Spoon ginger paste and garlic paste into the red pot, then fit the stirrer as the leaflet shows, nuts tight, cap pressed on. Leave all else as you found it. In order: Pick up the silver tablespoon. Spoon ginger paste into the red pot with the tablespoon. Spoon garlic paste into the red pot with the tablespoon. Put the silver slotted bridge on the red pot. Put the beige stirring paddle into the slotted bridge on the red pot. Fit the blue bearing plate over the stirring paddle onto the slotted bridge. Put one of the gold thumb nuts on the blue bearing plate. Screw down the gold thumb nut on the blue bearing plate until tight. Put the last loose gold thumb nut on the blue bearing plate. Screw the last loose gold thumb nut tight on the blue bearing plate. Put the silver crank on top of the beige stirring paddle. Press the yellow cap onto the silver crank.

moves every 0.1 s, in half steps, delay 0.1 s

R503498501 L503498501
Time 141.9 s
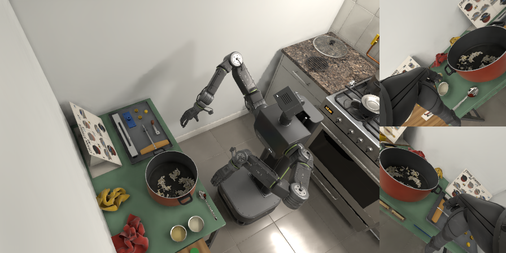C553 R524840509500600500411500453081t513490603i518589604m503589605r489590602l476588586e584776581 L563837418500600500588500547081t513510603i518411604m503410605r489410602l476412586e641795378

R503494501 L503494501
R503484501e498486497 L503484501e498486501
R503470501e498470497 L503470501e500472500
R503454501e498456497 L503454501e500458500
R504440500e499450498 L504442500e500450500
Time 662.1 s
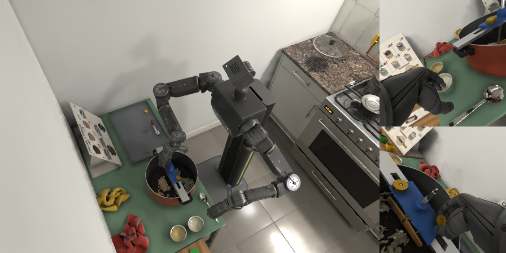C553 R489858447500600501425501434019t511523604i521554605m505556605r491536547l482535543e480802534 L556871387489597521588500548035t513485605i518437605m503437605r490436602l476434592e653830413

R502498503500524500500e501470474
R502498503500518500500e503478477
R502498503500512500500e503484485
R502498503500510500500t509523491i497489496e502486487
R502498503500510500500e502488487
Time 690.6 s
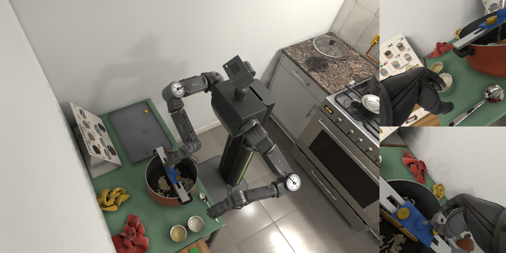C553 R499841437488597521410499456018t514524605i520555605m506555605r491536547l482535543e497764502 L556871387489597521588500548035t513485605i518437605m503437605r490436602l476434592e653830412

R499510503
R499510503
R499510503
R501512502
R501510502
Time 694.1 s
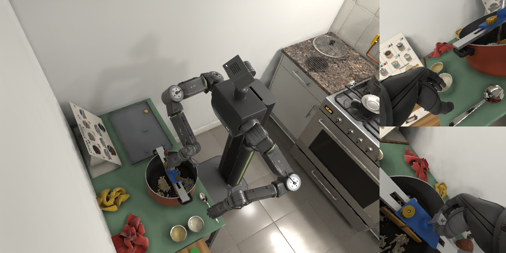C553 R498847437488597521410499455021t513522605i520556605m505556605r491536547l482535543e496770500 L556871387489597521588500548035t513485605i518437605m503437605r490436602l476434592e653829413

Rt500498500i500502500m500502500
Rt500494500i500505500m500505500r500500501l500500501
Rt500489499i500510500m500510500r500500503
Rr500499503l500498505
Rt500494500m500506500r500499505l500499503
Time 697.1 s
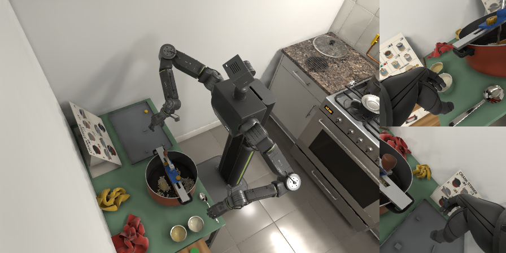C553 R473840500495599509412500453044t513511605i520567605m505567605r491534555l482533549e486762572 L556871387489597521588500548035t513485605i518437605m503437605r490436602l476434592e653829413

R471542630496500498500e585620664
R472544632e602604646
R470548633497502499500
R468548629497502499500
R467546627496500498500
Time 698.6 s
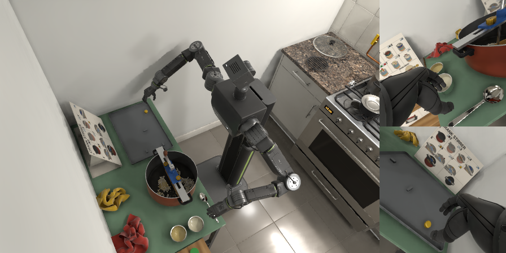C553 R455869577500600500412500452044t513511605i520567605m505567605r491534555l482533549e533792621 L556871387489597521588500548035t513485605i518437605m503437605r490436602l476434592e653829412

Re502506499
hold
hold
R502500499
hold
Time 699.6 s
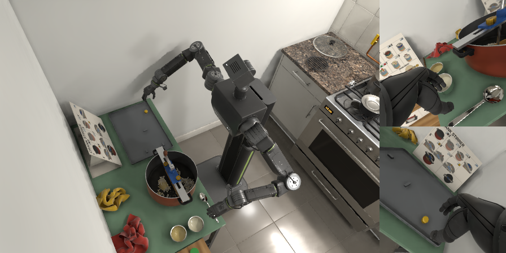C553 R454870580500600500412500452044t513511605i520567605m505567605r491534555l482533549e533793621 L556871387489597521588500548035t513485605i518437605m503437605r490436602l476434592e653829412

hold
hold
hold
hold
hold
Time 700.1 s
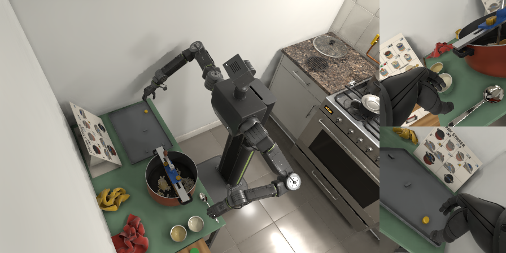C553 R454870580500600500412500452044t513511605i520567605m505567605r491534555l482533549e533793621 L556871387489597521588500548035t513485605i518437605m503437605r490436602l476434592e653829412

hold
hold
hold
hold
hold
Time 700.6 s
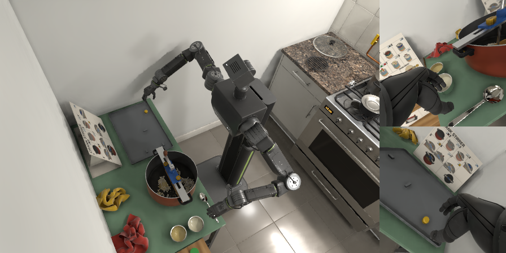C553 R454870580500600500412500452044t513511605i520567605m505567605r491534555l482533549e533793621 L556871387489597521588500548035t513485605i518437605m503437605r490436602l476434592e653829412

hold
hold
R487524494t499502500i500499500m500498500l500499501
R474552487t500504500i500498500
R466572480t500512498i500494499m500495499r500500498l501500499
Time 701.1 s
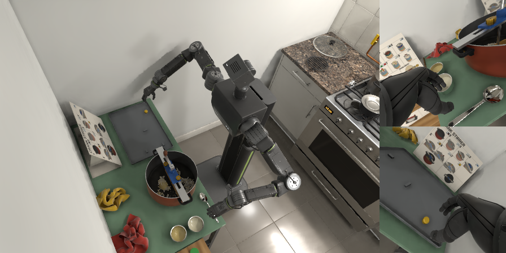C553 R453872579500600500412500452043t513511605i520567605m505566605r491534555l482533550e532793621 L557871387489597521588500548035t513485605i518437605m503437605r490436602l476434592e653829412

R465574476t500503500i500498500m500499500r501500500l501500500
R472570479t500498500i500501500
R479564484r500500501l500500501e430504459
R491558492t500497500m500501500e448512465
R496554498e460514470
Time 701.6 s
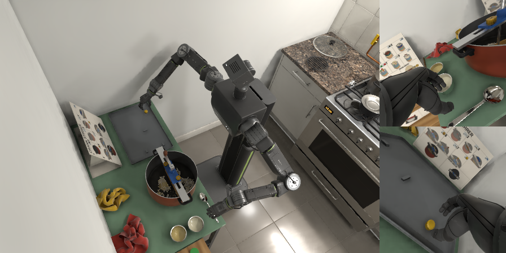C553 R447888575500600500412500452039t513514604i520565605m505565605r492534555l482533550e515792613 L556871387489597521588500548035t513485605i518437605m503437605r490436602l476434592e653829412

R503548501e474522478 Le499504498
R504542500e483522482
R505530501e495520491
Re498512497
hold
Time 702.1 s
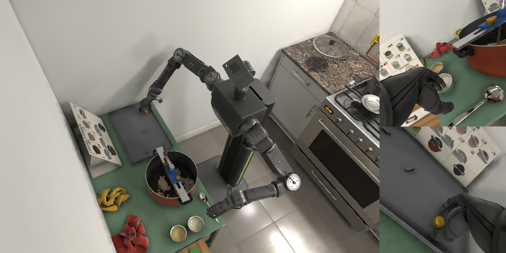C553 R447897575500600500412500452039t513513604i520566605m505565605r492534555l482533550e509796609 L556871387489597521588500548035t513485605i518437605m503437605r490436602l476434592e653830412

hold
hold
hold
hold
hold
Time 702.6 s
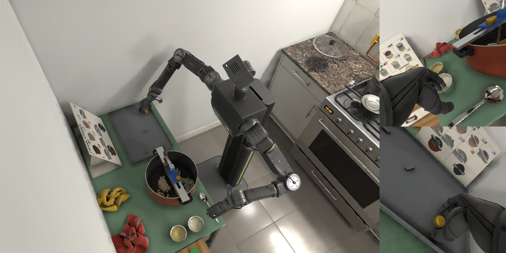C553 R447897575500600500412500452039t513513604i520566605m505565605r492534555l482533550e509796609 L556871387489597521588500548035t513485605i518437605m503437605r490436602l476434592e653830412

hold
R502498499
hold
hold
hold
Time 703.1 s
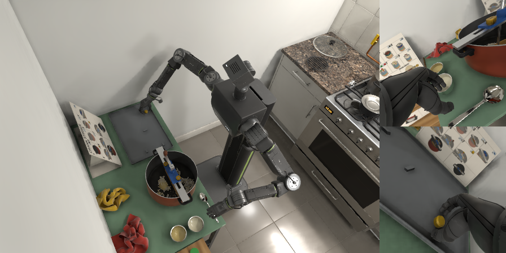C553 R447897575500600500412500452039t513513604i520566605m505565605r492534555l482533550e509796609 L556871387489597521588500548035t513485605i518437605m503437605r490436602l476434592e653830412

hold
hold
hold
hold
hold
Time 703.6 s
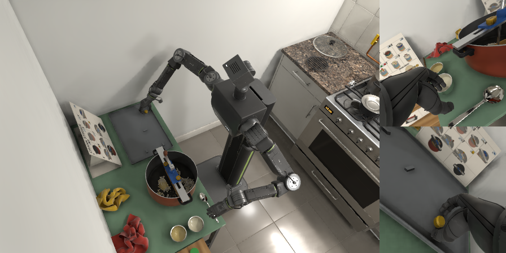C553 R447897575500600500412500452039t513513604i520566605m505565605r492534555l482533550e509796609 L556871387489597521588500548035t513485605i518437605m503437605r490436602l476434592e653830412

hold
hold
R499498503
R498498504
hold
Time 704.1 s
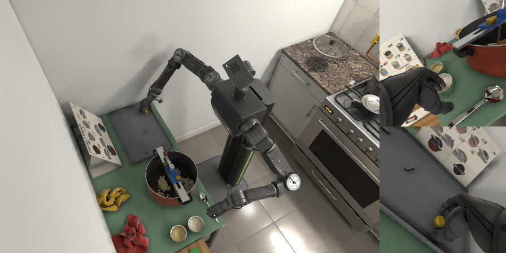C553 R446897575500600500412500452039t513513604i520566605m505565605r492534555l482533550e509796609 L556871387489597521588500548035t513485605i518437605m503437605r490436602l476434592e653830412

hold
hold
hold
hold
hold
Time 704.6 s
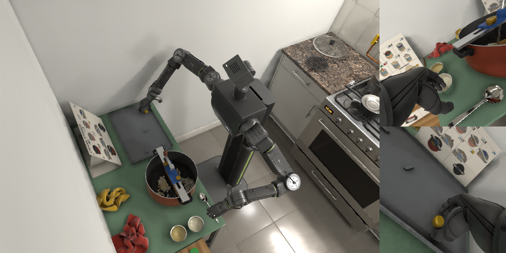C553 R446897575500600500412500452039t513513604i520566605m505565605r492534555l482533550e508796609 L556871387489597521588500548035t513485605i518437605m503437605r490436602l476434592e653830412

Rt500501500
Rt500505500i500495500m500495500
hold
Rt500505500
Rt500504500i500496500m500495500
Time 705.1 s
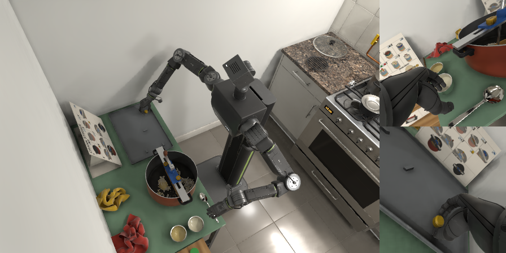C553 R446897575500600500412500452031t513517604i520562605m505561605r492534555l482533550e508796609 L556871387489597521588500548035t513485605i518437605m503437605r490436602l476434592e653830412

Rt500504500i500496500
Rt500504500i500496500m500495500
Rt500504500i500496500m500495500
Rt500504500i500496500m500495500
Rt500502500i500496500m500495500
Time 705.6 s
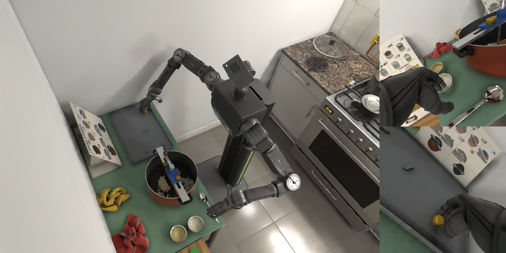C553 R446897575500600500412500452021t513522605i520556605m505555605r492534555l482533550e508796609 L556871387489597521588500548035t513485605i518437605m503437605r490436602l476434592e653830412

Rt500501500i501500500m500499500
Rt500506499i500499500m500498499l500500499
Rt501511497i499497499m500497498r500500498l500500498
Rt501513496i499495498m500495497
R500500500i499494498r500500497l501500498
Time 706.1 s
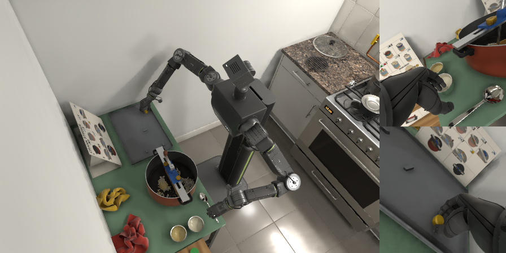C553 R446897575500600500412500452018t513524604i520555605m505554605r492534554l482533549e508796609 L556871387489597521588500548035t513485605i518437605m503437605r490436602l476434592e653830412

Rt500511497i499493498m499493498l501500498
Rr500500498
Rr500500498l500500498
R503498501m500495498r500500498l500500498
hold
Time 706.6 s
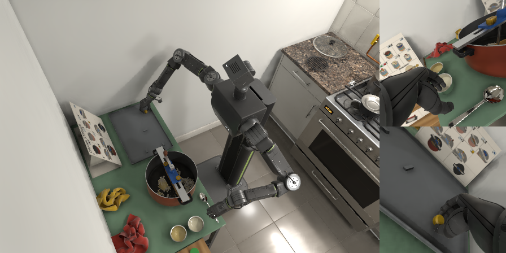C553 R446897575500600500412500452016t513524604i519554605m505552605r492533551l482533546e508796608 L556871387489597521588500548035t513485605i518437605m503437605r490436602l476434592e653830412

Rt500512497r500500498l500501498
hold
hold
Rr500501499l500501499
R502496499
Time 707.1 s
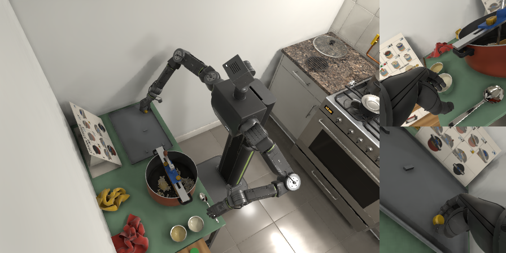C553 R446897575500600500412500452016t513524604i519554605m505552605r492533549l482534544e508796608 L556871387489597521588500548035t513485605i518437605m503437605r490436602l476434592e653830412

R502488499
R502474499
R502452499r500501499
R507434492
R514426471499496498500
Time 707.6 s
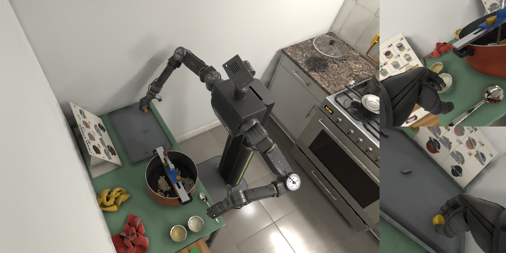C553 R446892575499600500412500453016t513524604i519554605m505552605r492535548l482535543e510794610 L556871387489597521588500548035t513485605i518437605m503437605r490436602l476434592e653830412

R518424446
R522428418499492498500
R526430400r499501499
R529434386500492500500
R532434383500492500500
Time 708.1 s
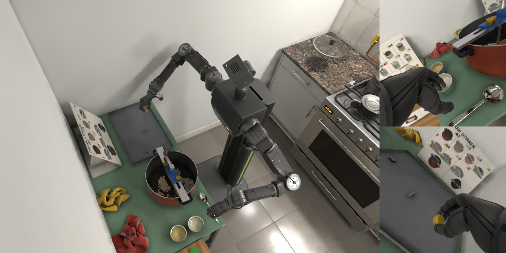C553 R449877561500600500414500449016t513525604i519554605m505552605r492536547l482535543e516791614 L556871387489597521588500548035t513485605i518437605m503437605r490436602l476434592e653830412

R535434383498492501500
R534432386498492501500
R533432384497492499500
R529432382499492498500
R528434380499492498500
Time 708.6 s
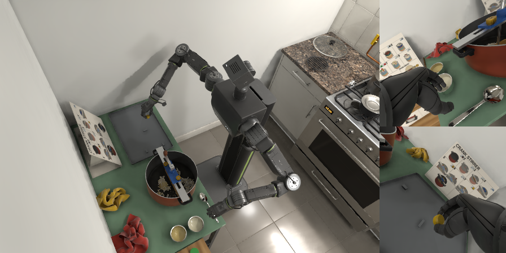C553 R455863536500600500417500445016t513525604i519554605m505552605r491536547l482535543e510791611 L556871387489597521588500548035t513485605i518437605m503437605r490436602l476434592e653830412

R530436379500492500500
R532440378500492500500e428484431
R533440377500492500500
R536438382500492500500
R542436388
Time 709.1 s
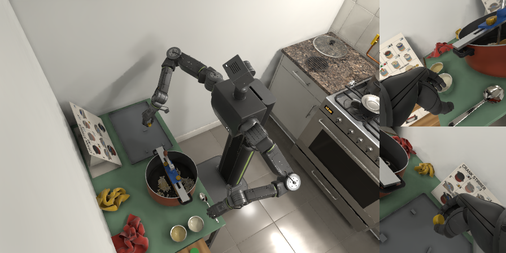C553 R461850510500600500420500440016t512525604i519554605m505552605r491536547l482535543e496788598 L556871387489597521588500548035t513485605i518437605m503437605r490436602l476434592e653830412

R553442396498494501500
R565450400e452472408
R581460405e455468401
R592464408e459468392
R598466409e465466382
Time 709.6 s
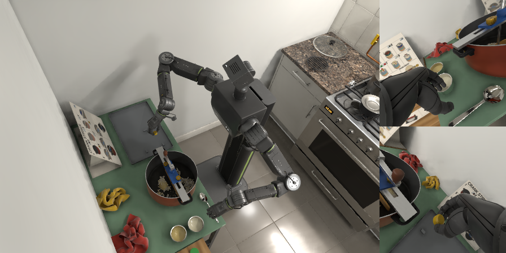C553 R473839488500600500422500438016t512525604i519554605m505552605r491536547l482535543e485783580 L556871387489597521588500548035t513485605i518437605m503437605r490436602l476434592e653830412

R598468409e474446370
R592472408e487424360
R582480407e504410355
R568494401e521412352
R554506397e529438357
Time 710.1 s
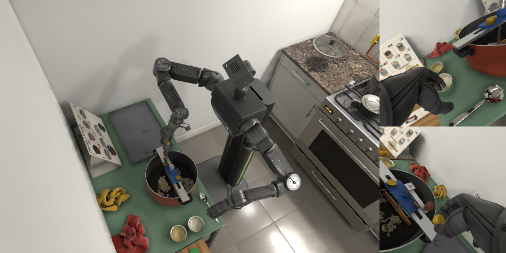C553 R492834467500600500422500437016t512525604i519554605m505552605r491536547l482535543e479771552 L556871387489597521588500548035t513485605i518437605m503437605r490436602l476434592e653829413

R543518397e528476368
R534524407e524504389
R523522431
R514514460
R507506484
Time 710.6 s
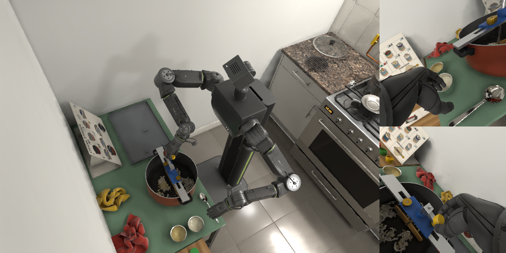C553 R499837447500600500422500438016t512525604i519554605m505552605r491536547l482535543e484764526 L556871387489597521588500548035t513485605i518437605m503437605r490436602l476434592e653829412

hold
hold
hold
hold
hold
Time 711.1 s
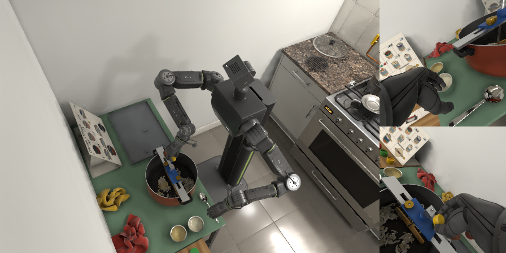C553 R500838446500600500422500437016t512525604i519554605m505552605r491536547l482535543e485765523 L556871387489597521588500548035t513485605i518437605m503437605r490436602l476434592e653829413

hold
R499498505
hold
hold
R500500504
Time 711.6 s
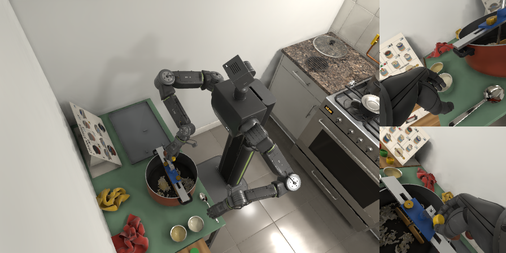C553 R500838446500600500422500437016t512525604i519554605m505552605r491536547l482535543e484765524 L556871387489597521588500548035t513485605i518437605m503437605r490436602l476434592e653829413

hold
hold
hold
hold
hold
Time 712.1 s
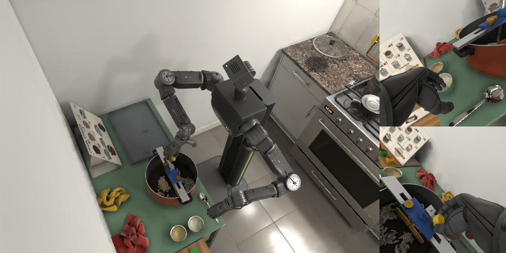C553 R500838446500600500422500437016t512525604i519554605m505552605r491536547l482535543e484765524 L556871387489597521588500548035t513485605i518437605m503437605r490436602l476434592e653829413

hold
hold
hold
hold
hold
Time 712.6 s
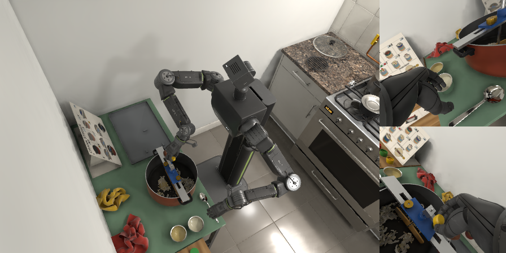C553 R500838446500600500422500437016t512525604i519554605m505552605r491536547l482535543e484765524 L556871387489597521588500548035t513485605i518437605m503437605r490436602l476434592e653829413

hold
hold
hold
hold
R501498497
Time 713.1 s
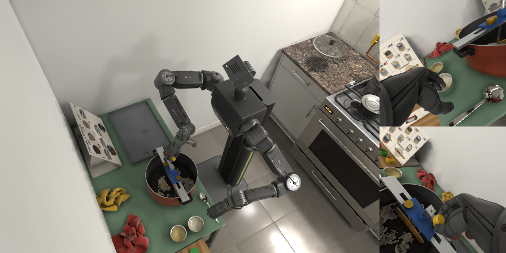C553 R500838446500600500422500437016t512525604i519554605m505552605r491536547l482535543e484765524 L556871387489597521588500548035t513485605i518437605m503437605r490436602l476434592e653829413

R500498493501500502500
R499498482502500503500
R498498473503500505500
R497498467503500505500
R497500467503500505500
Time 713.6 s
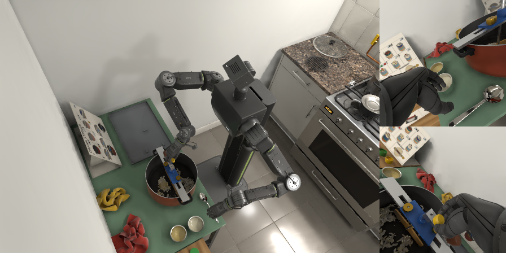C553 R499838443498600501422499437016t512525604i519554605m505552605r491536547l482535543e485766521 L556871387489597521588500548035t513485605i518437605m503437605r490436602l476434592e653829413

R498504476
R499508487
R500508496499500503500
R500506500
hold
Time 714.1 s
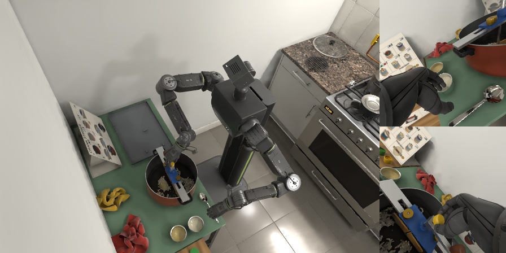C553 R499839438496600502422498437016t512525604i519554605m505552605r491536547l482535543e487767516 L556871387489597521588500548035t513485605i518437605m503437605r490436602l476434592e653829413

R501500502
hold
hold
hold
hold
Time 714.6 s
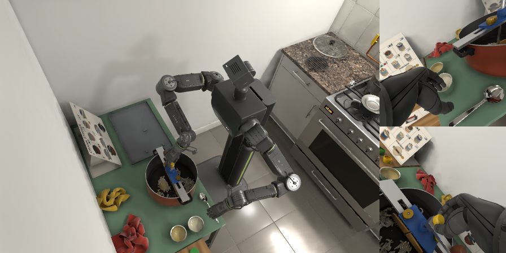C553 R499840438496600502422498437016t512525604i519554605m505552605r491536547l482535543e487767515 L556871387489597521588500548035t513485605i518437605m503437605r490436602l476434592e653829413

hold
hold
hold
hold
hold
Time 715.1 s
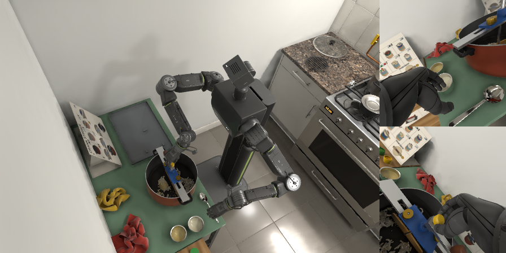C553 R499840438496600502422498437016t512525604i519554605m505552605r491536547l482535543e487767515 L556871387489597521588500548035t513485605i518437605m503437605r490436602l476434592e653829413

hold
hold
hold
hold
R500500504
